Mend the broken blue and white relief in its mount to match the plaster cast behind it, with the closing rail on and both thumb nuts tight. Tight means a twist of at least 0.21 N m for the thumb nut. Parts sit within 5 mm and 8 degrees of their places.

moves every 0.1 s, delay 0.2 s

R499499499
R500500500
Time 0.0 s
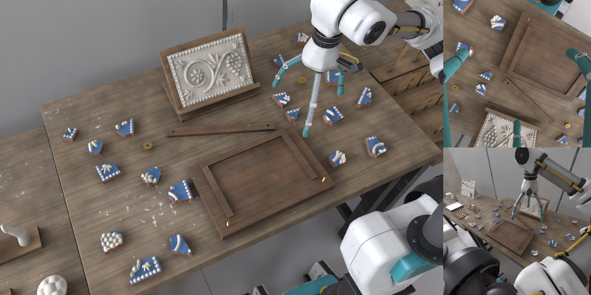C558 R548685403500600499407500463175t500404700i583548700m417548700e627651426

R502501502500501500500e509497499
R509506509500504500500e522493498
R517511519500507500500e537487496
R525517530500511500500e549485493
R529520538500513500500e553481488
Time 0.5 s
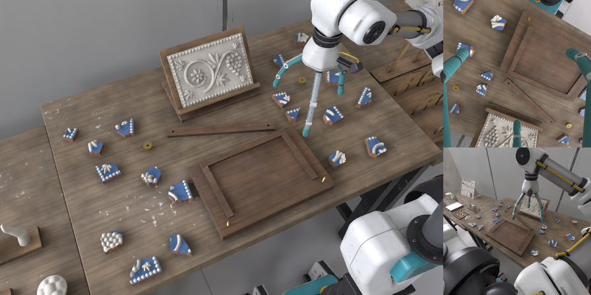C558 R549685404500600499407500464175t500404700i583548700m417548700e629650426

R531521541500514500500e553479485
R533522541501515500500e548487485
R534525542501515500500
R533525544501515500500
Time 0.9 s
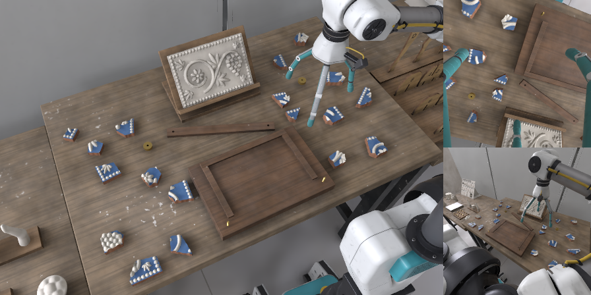C558 R558692417500600499403500477175t500404700i583548700m417548700e646643423

R533526542501515500500
R532526541501515500500
R530524539501514500500
R529521536501513500500
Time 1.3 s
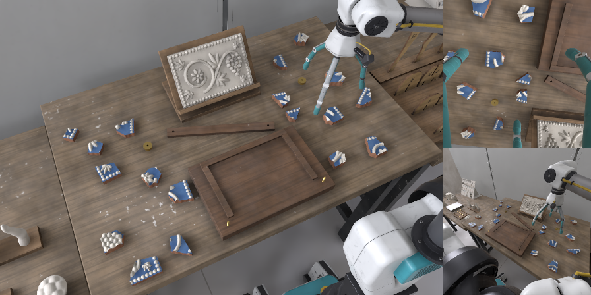C558 R570701432500600499400500495175t500404700i583548700m417548700e659646420

R522515528501510500500
R514509518500507500500
R506504508
hold
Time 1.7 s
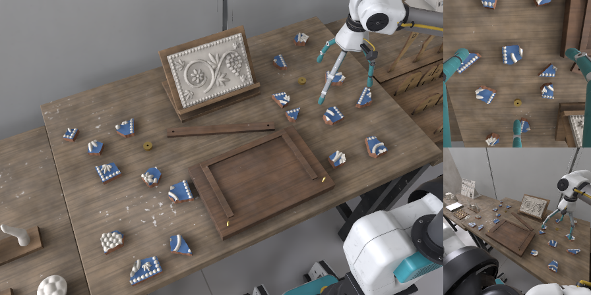C558 R580709445500600499401500511175t500404700i583548700m417548700e666652418

R500499499
hold
hold
hold
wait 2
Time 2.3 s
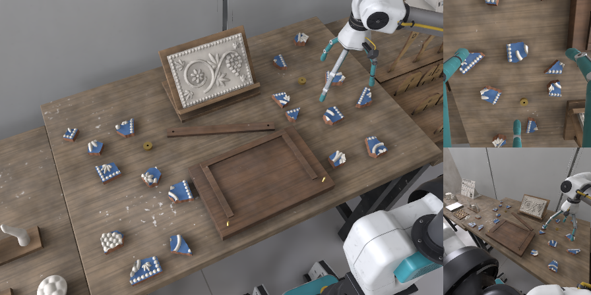C558 R582710448500600499401500514175t500404700i583548700m417548700e667653418

R499497497
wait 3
R499499499
hold
hold
R498499501
R497499505
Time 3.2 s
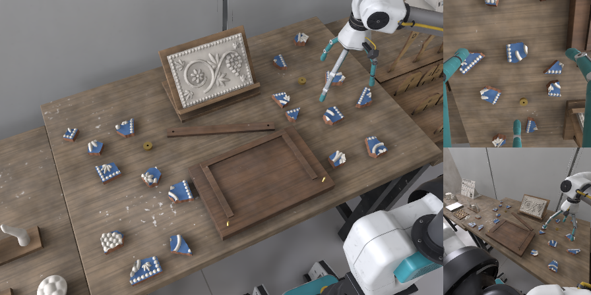C558 R581710447500600499401500514175t500404700i583548700m417548700e667653418

R493501518
R489504532
R485506545
R482508551
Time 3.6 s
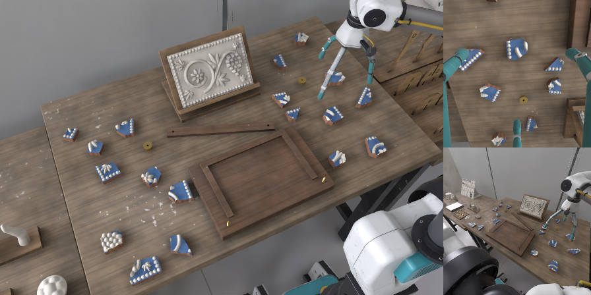C558 R580710451500600499401500514175t500404700i583548700m417548700e665653418

R481508553e462502513
R480508555
R480507555502500500500
R481506555
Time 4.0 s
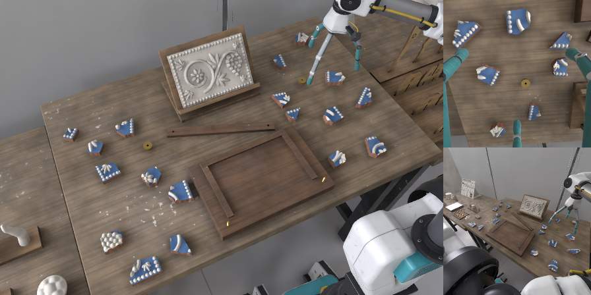C558 R574713469500600498401500514175t500404700i583548700m417548700e654654423

R482506552
R484505546
R488504533
R493501519
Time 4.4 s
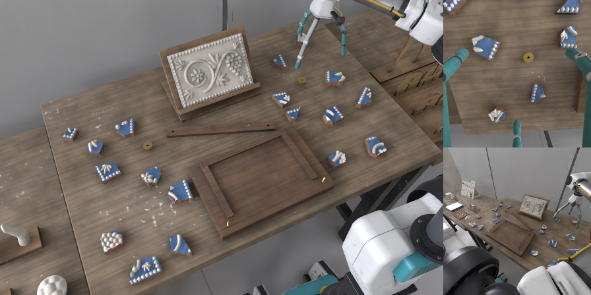C558 R567716488500600498401500514175t500404700i583548700m417548700e637655426

hold
R499498501
hold
hold
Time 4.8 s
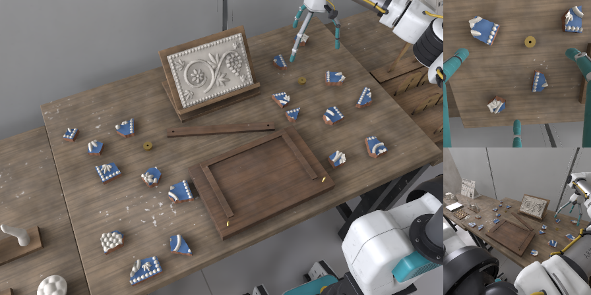C558 R565717495500600499401500514175t500404700i583548700m417548700e626655427

hold
R501498496500499500500e499498499
R502498493500497500500
R506498484500492500500
R510499475500487500500
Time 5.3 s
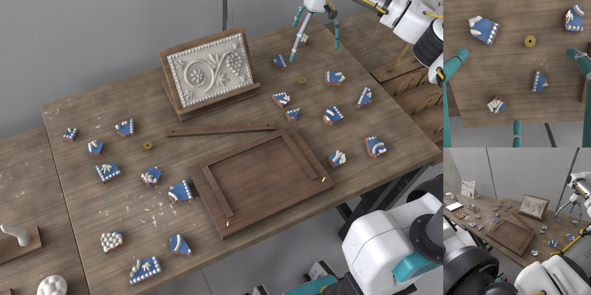C558 R565717495500600499401500514175t500404700i583548700m417548700e627655426

R513499466500483500500
R515499461500480500500e542502496
R516498458500479500500
R516498458499478500500
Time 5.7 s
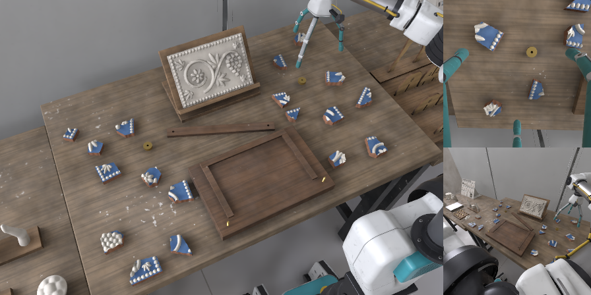C558 R568717488500600500400500501175t500404700i583548700m417548700e636655426

R516497459499478500500
R516497458499478500500
R516498458499478500500
R517498458499478500500e532501489
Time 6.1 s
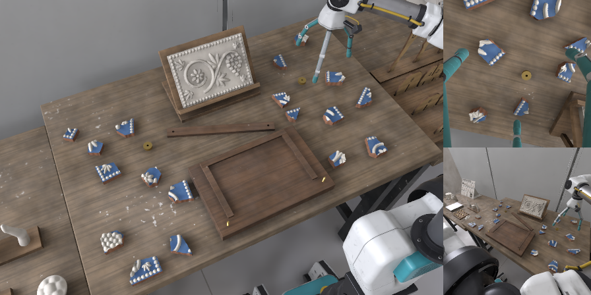C558 R574717475500600500403500475175t500404700i583548700m417548700e650656424

R517498459499478499500
R517498459500478499500
R516498458500478499500
R516498458499478500500
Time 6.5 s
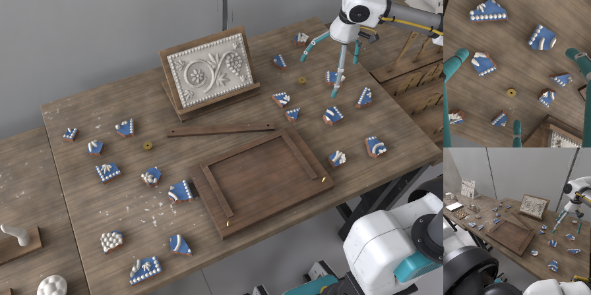C558 R580717461500600500413500451175t500404700i583548700m417548700e662656420

R516498458499479500500
R516498458499479500500
R516498457499478500500e525499486
R516498458499478500500
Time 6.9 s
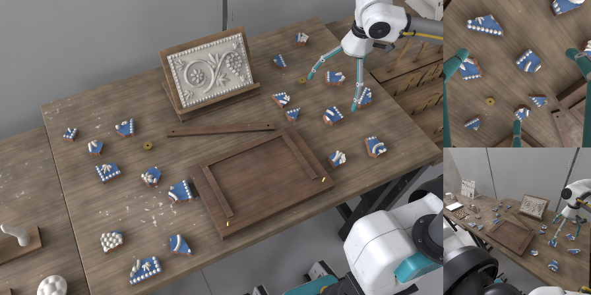C558 R586716447500600500429500430175t500404700i583548700m417548700e672657416

R516498458499478500500
R516497459500478500500
R515497458500478499500
R515498458499479499500
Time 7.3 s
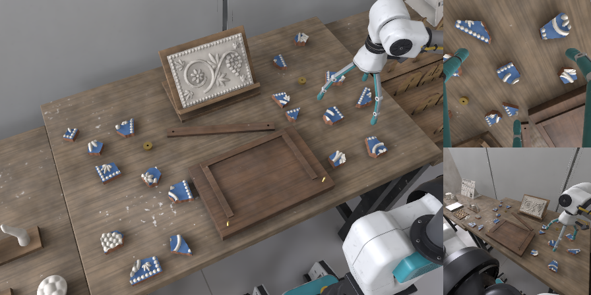C558 R592716432500600500450500413175t500404700i583548700m417548700e680657411

R514499461499480499500
R513499464499482500500
R509499474499487500500e515498487
R505499484499492500500
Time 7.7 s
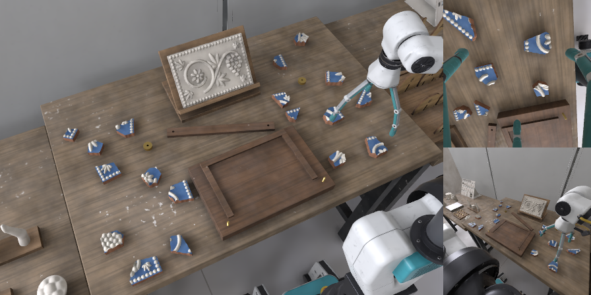C558 R598716419500600500474501404175t500404700i583548700m417548700e687658406

hold
hold
hold
hold
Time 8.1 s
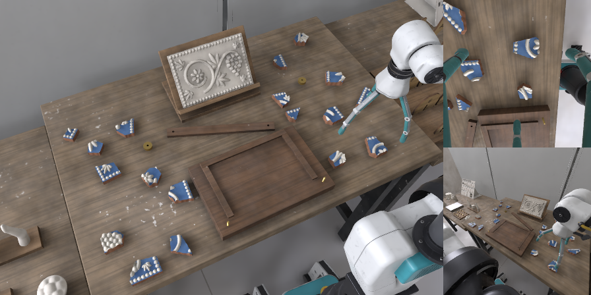C558 R601716412500600500486500401175t500404700i583548700m417548700e690657403

hold
R497498498
R493498496
R482495491e488493510
R470492485
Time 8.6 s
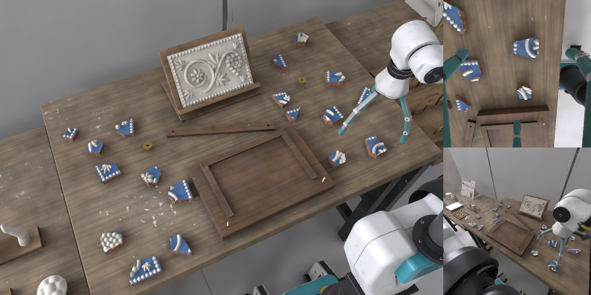C558 R601716412500600499486500401175t500404700i583548700m417548700e690657404

R457490481
R449488477
R446489475
R446490474
